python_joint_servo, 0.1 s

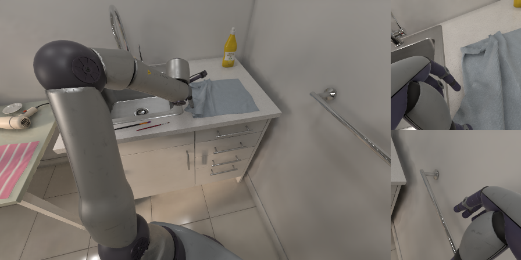R joints -37 -5 97 -43 75 49, 395 -242 1225, 0 0 -100, 98 -20 0, 106, tips 16 -12 136, 28 115 137, 6 116 138, -18 116 134. L joints 1 19 116 -81 33 115, 565 336 961, 16 -21 -96, -64 -76 5, 31, tips 17 -17 137, 26 -93 139, 5 -36 98, -11 -31 88. Head 27 49. Camera 40 35 1442, 59 30 -75, 45 -89 0
right.servo_j([-0.647, -0.088, 1.697, -0.759, 1.304, 0.854])
right.gripper.move(0.106)
right.move_thumb(0.016, -0.012, 0.136)
right.move_index(0.028, 0.115, 0.137)
right.move_middle(0.006, 0.116, 0.138)
right.move_ring(-0.018, 0.116, 0.134)
left.servo_j([0.016, 0.324, 2.032, -1.408, 0.583, 2.011])
left.gripper.move(0.031)
left.move_thumb(0.017, -0.017, 0.137)
left.move_index(0.026, -0.093, 0.139)
left.move_middle(0.005, -0.036, 0.098)
left.move_ring(-0.011, -0.031, 0.088)
head.move(0.469, 0.848)

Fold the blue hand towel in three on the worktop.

right.servo_j([-0.648, -0.088, 1.697, -0.760, 1.304, 0.855])
left.servo_j([0.101, 0.312, 2.102, -1.592, 0.451, 2.202])
left.gripper.move(0.019)
left.move_thumb(0.017, -0.025, 0.137)
left.move_index(0.025, -0.083, 0.139)
head.move(0.467, 0.849)
